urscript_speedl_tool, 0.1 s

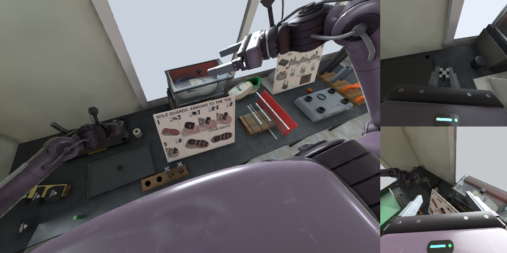R 87 247 385, -79 54 30, 40 7 92, 110. L -359 563 367, -2 67 74, 100 0 3, 20. Base. Camera 1624, 0 85 52, 100 0 0

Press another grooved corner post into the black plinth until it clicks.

speedl(in_tool([0.000, 0.000, 0.000, 0.00, 0.00, 0.00]), a=5) # right
rq_move(0) # right
speedl(in_tool([0.044, -0.114, 0.088, 0.57, 0.00, -0.41]), a=5) # left
rq_move(255) # left
set_base([0.000, 0.000, 0.00])
